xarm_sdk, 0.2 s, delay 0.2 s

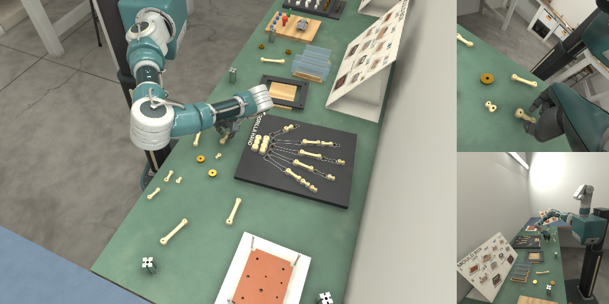R 309 -260 31, 0 1 -100, -93 37 0, 9, tips 15 30 124, 16 64 125, 6 44 75, -10 40 66, -21 39 60. Base. Camera 439 -959 877, -10 59 -80, 99 16 -1
arm.set_servo_cartesian([309.4, -260.5, 31.4, -179.9, 0.4, -111.7])
arm.set_gripper_position(78)
arm.move_thumb(14.9, 29.8, 124.1)
arm.move_index(15.6, 63.5, 125.1)
arm.move_middle(5.8, 43.7, 74.6)
arm.move_ring(-10.1, 40.4, 65.8)
arm.move_little(-21.2, 38.9, 59.6)
base.move(0.0, 0.0, 0.0)

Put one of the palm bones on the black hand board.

arm.set_servo_cartesian([309.3, -260.4, 14.4, -179.9, 0.3, -111.5])
arm.set_gripper_position(81)
arm.move_thumb(14.8, 29.6, 124.1)
arm.move_index(15.1, 63.6, 125.3)
arm.move_middle(5.8, 43.5, 74.5)
arm.move_ring(-10.2, 40.4, 65.8)
arm.move_little(-20.6, 38.9, 59.3)
base.move(0.0, -0.1, 0.0)
